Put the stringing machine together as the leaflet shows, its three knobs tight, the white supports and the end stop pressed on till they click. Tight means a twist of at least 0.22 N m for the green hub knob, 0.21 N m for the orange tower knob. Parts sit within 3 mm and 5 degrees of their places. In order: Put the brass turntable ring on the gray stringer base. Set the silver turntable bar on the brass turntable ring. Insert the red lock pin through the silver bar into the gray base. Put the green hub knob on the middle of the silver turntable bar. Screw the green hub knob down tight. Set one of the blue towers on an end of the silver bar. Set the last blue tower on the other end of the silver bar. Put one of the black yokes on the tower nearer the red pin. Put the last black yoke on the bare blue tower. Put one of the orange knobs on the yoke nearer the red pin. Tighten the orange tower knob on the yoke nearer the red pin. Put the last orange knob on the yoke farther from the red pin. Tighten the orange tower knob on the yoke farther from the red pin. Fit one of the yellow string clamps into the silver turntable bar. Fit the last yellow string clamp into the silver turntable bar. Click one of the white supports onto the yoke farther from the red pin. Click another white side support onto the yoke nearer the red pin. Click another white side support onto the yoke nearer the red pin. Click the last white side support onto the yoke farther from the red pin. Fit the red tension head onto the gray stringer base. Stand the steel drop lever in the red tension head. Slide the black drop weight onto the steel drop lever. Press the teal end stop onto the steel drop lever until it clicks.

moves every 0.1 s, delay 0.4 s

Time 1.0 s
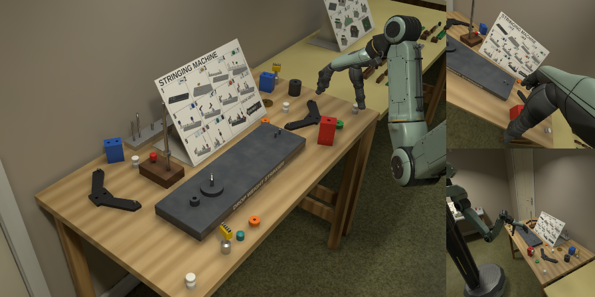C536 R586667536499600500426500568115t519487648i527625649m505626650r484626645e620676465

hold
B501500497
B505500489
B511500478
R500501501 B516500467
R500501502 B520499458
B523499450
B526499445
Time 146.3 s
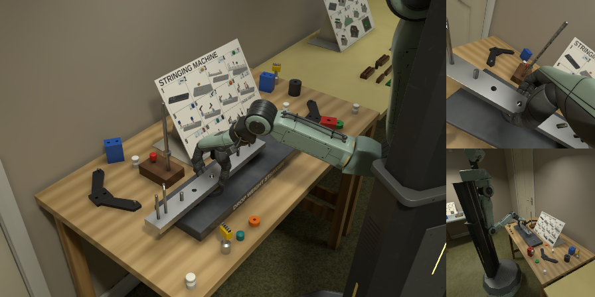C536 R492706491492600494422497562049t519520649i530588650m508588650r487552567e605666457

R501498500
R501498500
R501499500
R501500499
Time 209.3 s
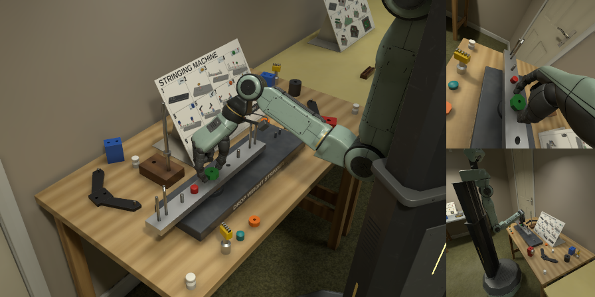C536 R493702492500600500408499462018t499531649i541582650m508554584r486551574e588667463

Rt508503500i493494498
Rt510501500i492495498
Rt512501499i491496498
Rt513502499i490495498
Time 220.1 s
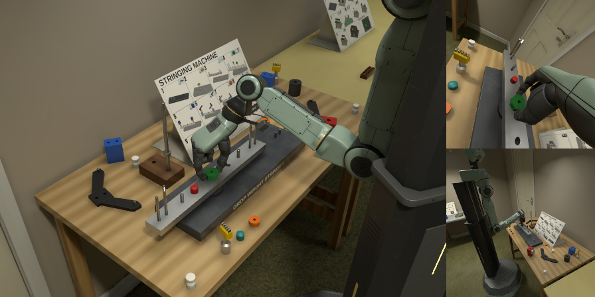C536 R492702492499600499408499462019t515530649i524584651m508554584r486551574e588667463

Rt490498500i510501500
Rt482504500i518495500
Rt479510500i519490500
Rt486511499i512489499
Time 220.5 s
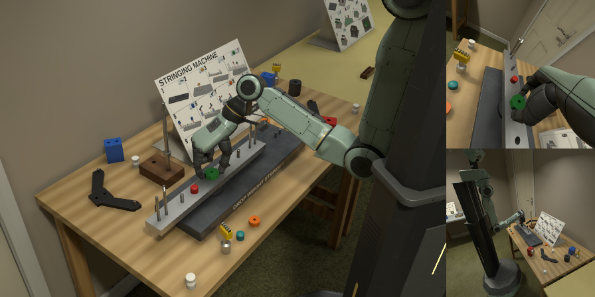C536 R492702492499600499408499462024t520527649i520587650m508554584r486551574e588667463

Rt496511499i503491499
Rt505511500i496491499
Rt508510500i494490498
Rt508504501i495493499
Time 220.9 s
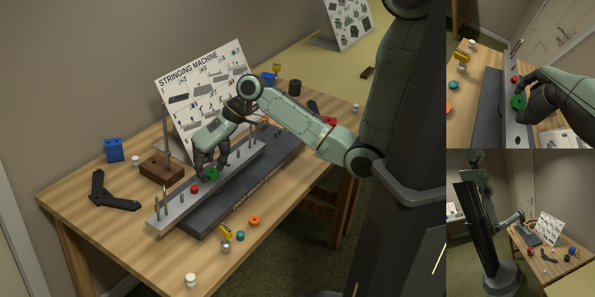C536 R493702492500600500408499462018t498530649i541581651m508554584r486551574e588667463

Rt508503500i495494498
Rt509502500i493495498
Rt510501499i491496498
Rt512501499i490496498
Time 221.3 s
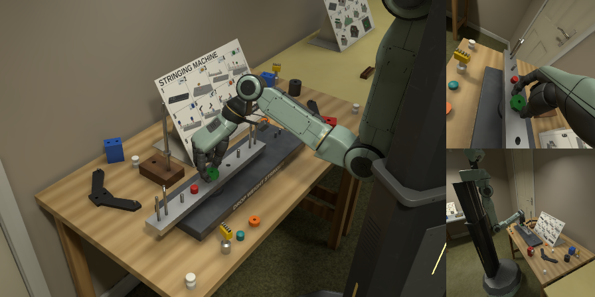C536 R492702491500600500408499462005t499540649i541575650m508554584r486551574e588667463

Rt514502499i490495498
Rt514504499i491494498
Rt513506498i492493498
Rt510508498i494492498
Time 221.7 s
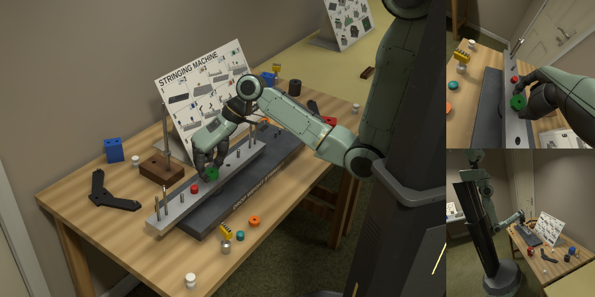C536 R492702491500600499408499462011t503536649i537579651m508554584r486551574e588667463

Rt504498500i496501500
Rt502496500i498504500
Rt500495500i500505500
Rt494497500i506502500
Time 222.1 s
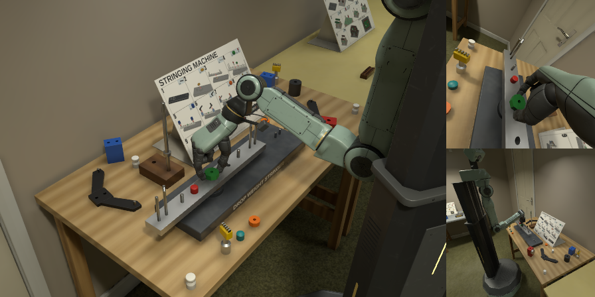C536 R492703492499600499408499462020t515530649i524584650m508554584r486551574e588667463

Rt485502500i515498500
Rt480508500i520492500
Rt483511499i517490500
Rt492511499i507490499
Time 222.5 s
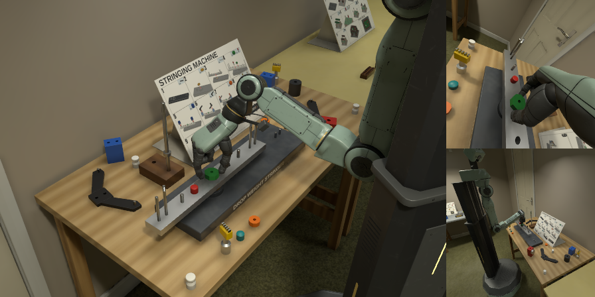C536 R493702492500600500408499462027t519525649i520588650m508554584r486551574e588667463

Rt502511500i498490499
Rt508510500i494490498
Rt509506501i494492499
Ri494493498
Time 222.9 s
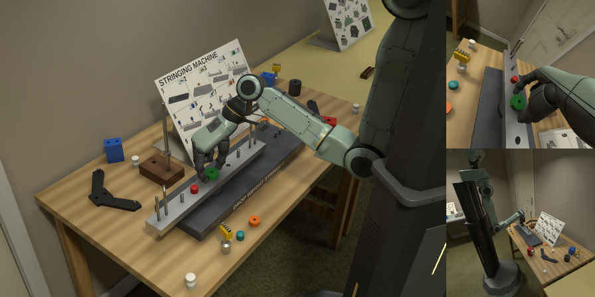C536 R493702492500600500408499462017t498531649i542581651m508554584r486551574e588667463

Rt508502500i493494498
Rt509502499i492495497
Rt511502499i490495498
Rt512502499i490495498
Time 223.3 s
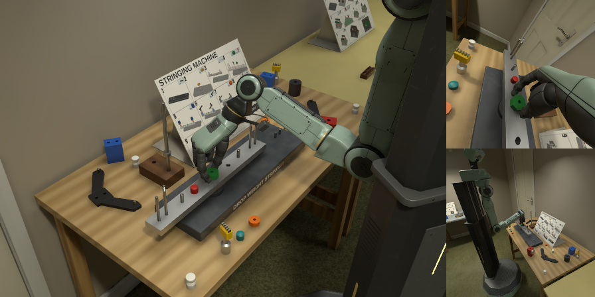C536 R492702491500600499408499462006t500539649i541576651m508554584r486551574e588667463

Rt513503498i490494498
Rt512505498i491493498
Rt511507498i493492498
Rt505498500i495501500
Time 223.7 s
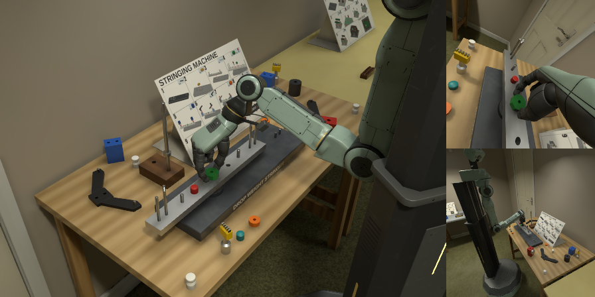C536 R492703491500600499408499462013t505535649i535580650m508554584r486551574e588667463

Rt503496500i498503500
Rt501495500i499505500
Rt496496500i503503500
Rt488500500i511500500
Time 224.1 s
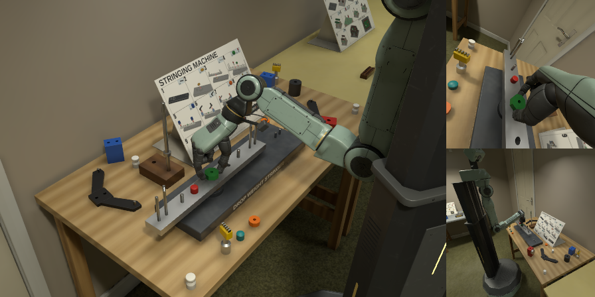C536 R492703492499600499408499462020t518530649i521584650m508554584r486551574e588667463

Rt481506500i519494500
Rt481511500i519490500
Rt488511499i511490499
Rt498510500i501491499
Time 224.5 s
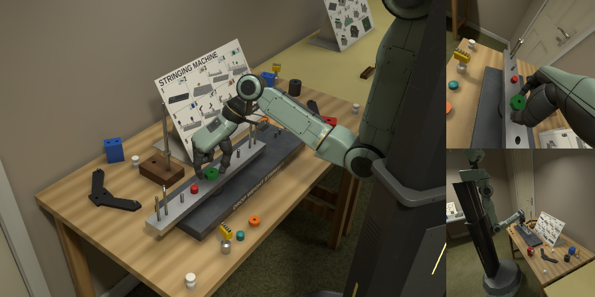C536 R493702492500600500408499462027t519525649i521588650m508554584r486551574e588667463

Rt505510500i495490498
Rt508509500i494490498
Rt508504501i495493499
Rt508503500i494494498
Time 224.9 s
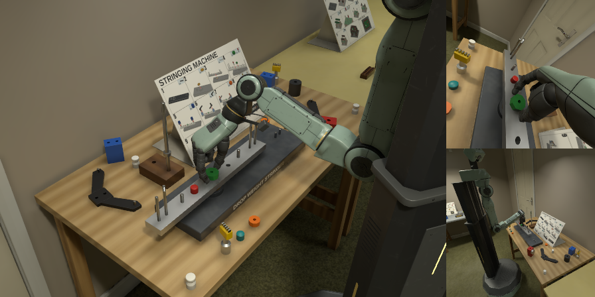C536 R493702492500600500408499462011t496535648i543578650m508554584r486551574e588667463

Rt509502500i492495498
Rt511501499i491496498
Rt513502499i490495498
Rt514503499i490495498
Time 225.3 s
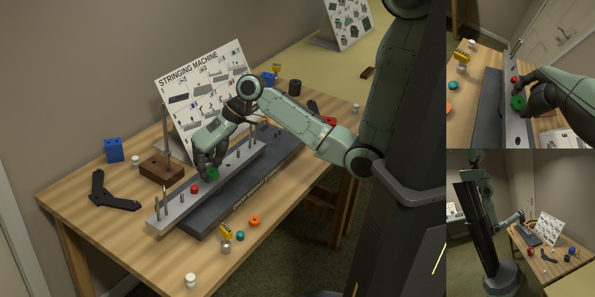C536 R492702491500600499408499462006t499540649i541576650m508554584r486551574e588667463

Rt513505499i490493498
R501500500t512506498i492492498
Rt510507498i495491498
Rt504497500i497502500
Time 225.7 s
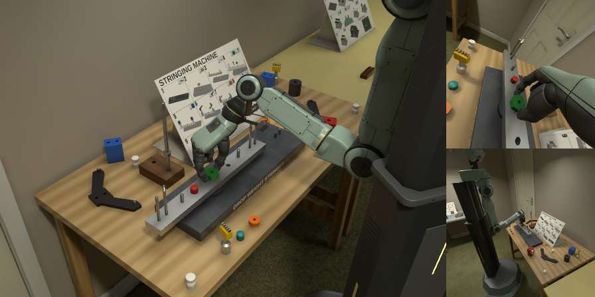C536 R492702491499600499408499462015t506534649i533581651m508554584r486551574e588667463

Rt501494500i499505500
Rt499495500i501504500
Rt492498500i508501500
Rt483503500i516496500
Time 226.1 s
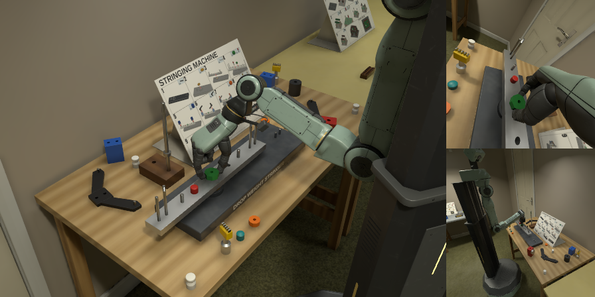C536 R492703492499600500408499462020t518530649i521584650m508554584r486551574e588667463

Rt480509500i520491500
Rt485511499i515490499
Rt495511499i506491499
Rt503510500i497491499
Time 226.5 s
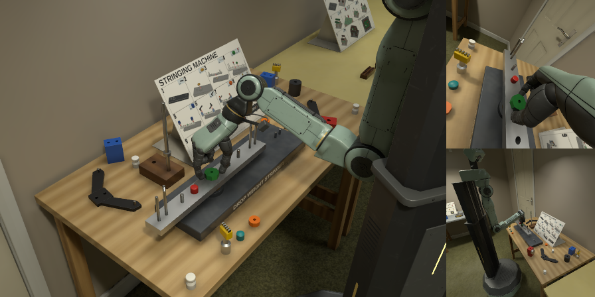C536 R493703492500600500408499462027t514525649i526588650m508554584r486551574e588667463

Rt507510500i493490499
Rt508505501i494493499
Rt508503500i495494498
Rt509502500i494495498
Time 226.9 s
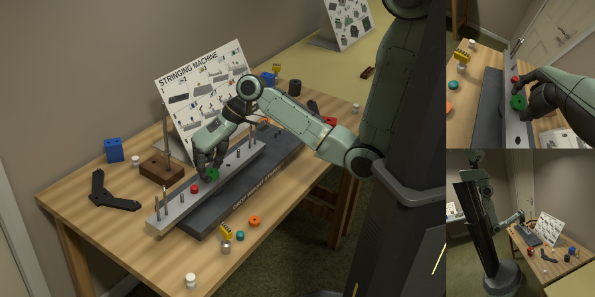C536 R493703492500600500408499462011t496535649i543577650m508554584r486551574e588667463

Rt510502499i492496498
Rt511502499i490496498
Rt513502499i490495498
Rt513504499i490494498
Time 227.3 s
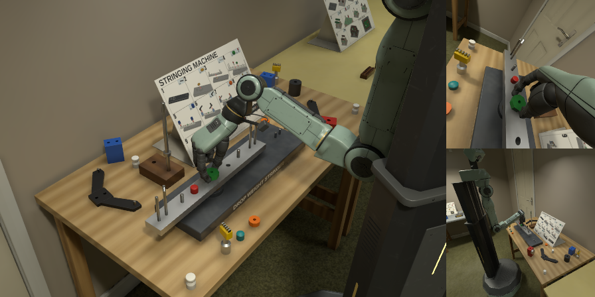C536 R492702491500600499408499462007t501538649i540576650m508554584r486551574e588667463

Rt512506498i491493498
Rt510507498i493492498
Rt505499500i496501500
Rt502496500i499504500
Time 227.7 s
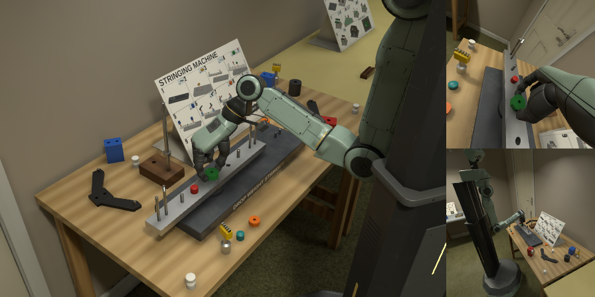C536 R492703491499600499408499462016t508532649i531582651m508554584r486551574e588667463

Rt501495500i500505500
Rt495497500i505503500
Rt487501500i513499500
Rt480507500i519493500
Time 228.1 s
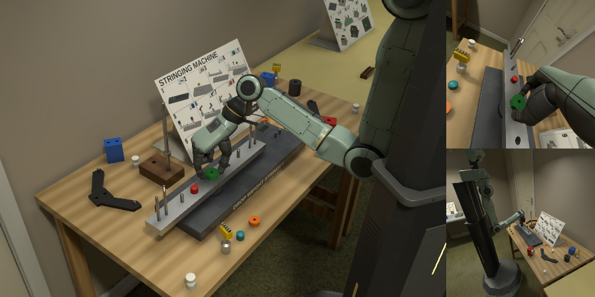C536 R492703492499600499408499462022t519528649i520585650m508554584r486551574e588667463

Rt481511499i517489500
Rt490511499i509490499
Rt500511500i500491499
Rt507510500i495490498
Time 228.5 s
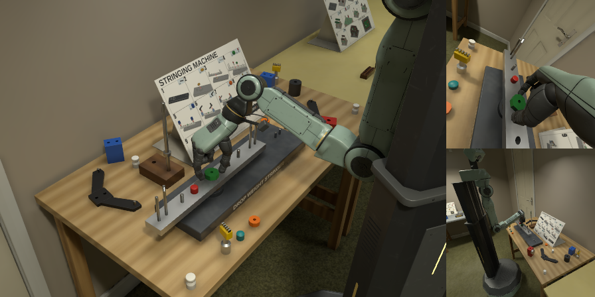C536 R493703492500600500408499462027t513525649i527588651m508554584r486551574e588667463

Rt508509500i494490498
Rt508504500i494493498
Rt508502500i493494498
Rt510501500i492495498
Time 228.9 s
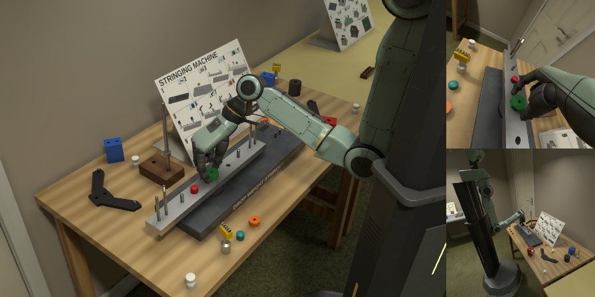C536 R492703492500600500408499462007t497539649i543576650m508554584r486551574e588667463

Rt511501500i491495498
Rt513502499i490495498
Rt513503499i490494498
Rt512504498i490493498
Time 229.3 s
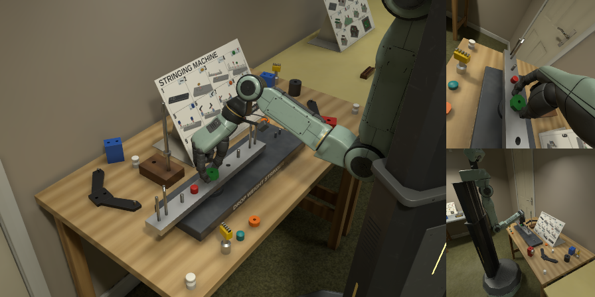C536 R492703491500600499408499462008t500539649i540577650m508554584r486551574e588667463

Rt511506498i492492498
Rt508507498
Rt503496500i498502500
Rt501494500i500505500
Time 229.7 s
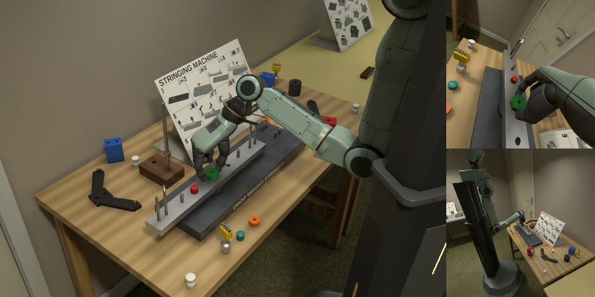C536 R492703492499600499408499462017t511532649i529583651m508554584r486551574e588667463

Rt498494500i502504500
Rt490498500i510501500
Rt482504500i517495500
Rt480510500i519491500
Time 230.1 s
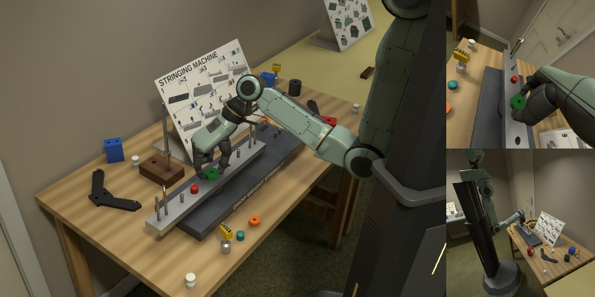C536 R492703492499600499408499462020t519530649i520585650m508554584r486551574e588667463

Rt486511499i512490499
Rt496511499i503491499
Rt504510500i496490499
Rt508510500i494490498
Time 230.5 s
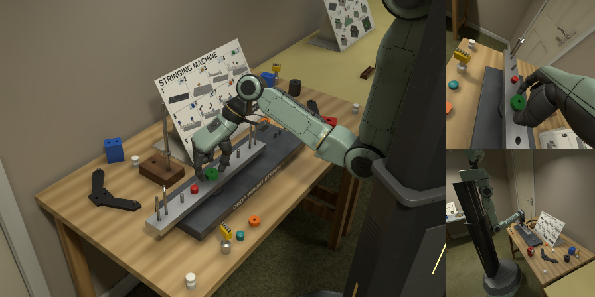C536 R493703492500600500408499462025t509526649i531587651m508554584r486551574e588667463

Rt508505501i495493499
Rt507503500i494494498
Rt509502500i493495498
Rt511501500i492496498
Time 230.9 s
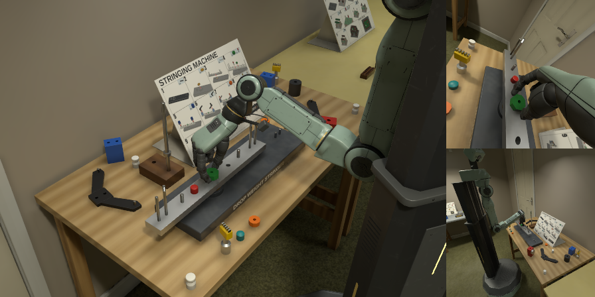C536 R492702491500600499408499462006t498540649i542575650m508554584r486551574e588667463

Rt512501499i490496498
Rt514502499i490495498
Rt514504498i490494498
Rt513506498i492493498
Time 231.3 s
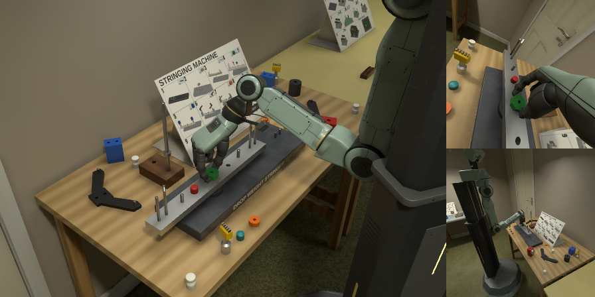C536 R492702491500600499408499462008t501538649i539577650m508554584r486551574e588667463

R501500500t510508498i494492498
Rt504498500i496501500
Rt501495500i498504500
Rt500495500i500505500
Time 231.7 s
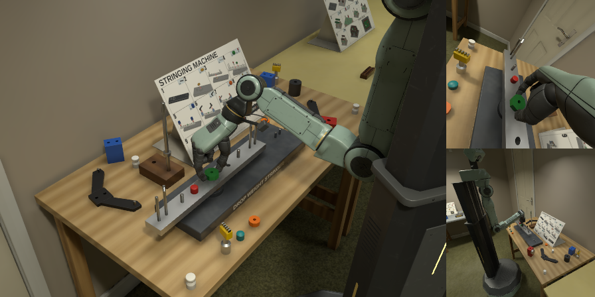C536 R492703492499600499408499462019t512531649i527583651m508554584r486551574e588667463

Rt494497500i506502500
Rt485502500i515498500
Rt480508500i520492500
Rt483511500i517490500
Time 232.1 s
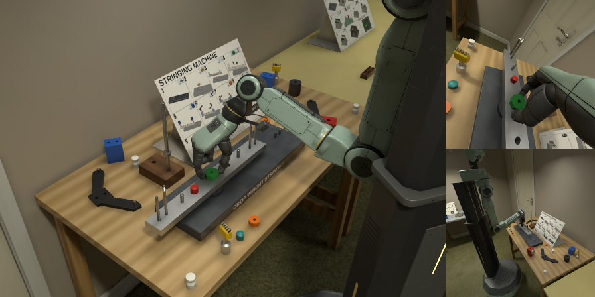C536 R492703492499600499408499462023t519528649i520586650m508554584r486551574e588667463

Rt492511499i507490499
Rt502510500i498490499
Rt507510500i494490498
Rt508506501i494492499
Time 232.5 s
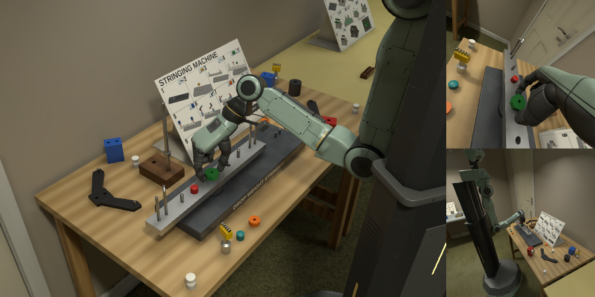C536 R493703492500600500408499462020t500529649i539583651m508554584r486551574e588667463

Rt507503500
Rt508502500i493494498
Rt510501500i492495498
Rt511501499i490496497
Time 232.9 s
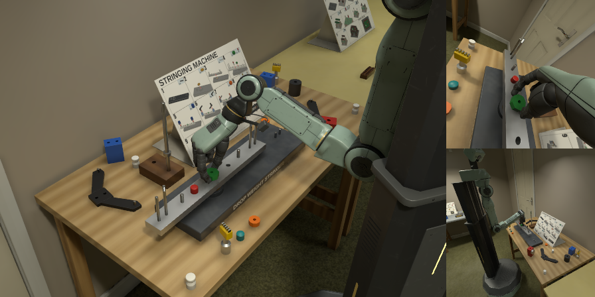C536 R492703491500600500408499462005t499540649i541575650m508554584r486551574e588667463

Rt512502499i490495498
Rt513503499i490494498
Rt512505498i491493498
Rt511507498i493492498
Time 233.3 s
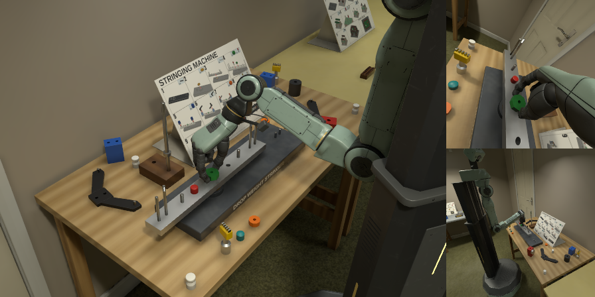C536 R492703491500600499408499462010t503537649i538578651m508554584r486551574e588667463

Rt505498500i495501500
Rt502496500i498503500
Rt501495500i500505500
Rt497496500i503503500
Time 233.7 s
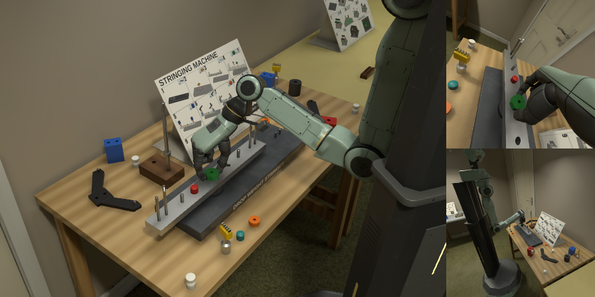C536 R492703492500600499408499462019t516530649i523584650m508554584r486551574e588667463

Rt488500500i511500500
Rt481506500i518494500
Rt481511499i519490499
Rt488511499i511490499
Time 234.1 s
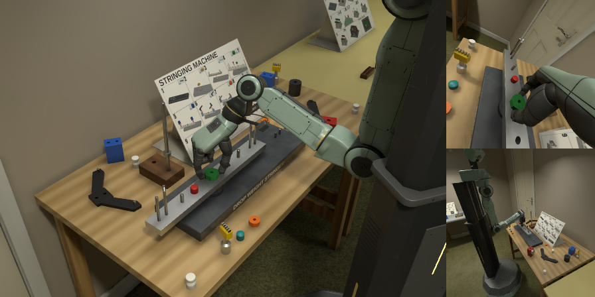C536 R493703492500600500408499462026t519525649i521588650m508554584r486551574e588667463

Rt498510500i502491499
Rt505510500i495490499
Rt508510500i493490498
Rt508504501i494492499
